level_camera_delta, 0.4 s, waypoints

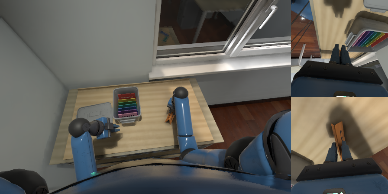R 189 761 368, 0 100 0, 88 0 -47, 19. L -160 653 214, 43 86 26, -20 -19 96, 9. Base. Camera 854, 0 84 54, 100 0 0

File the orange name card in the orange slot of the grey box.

R500500499500500500481 L500500500499500501501 B500500500
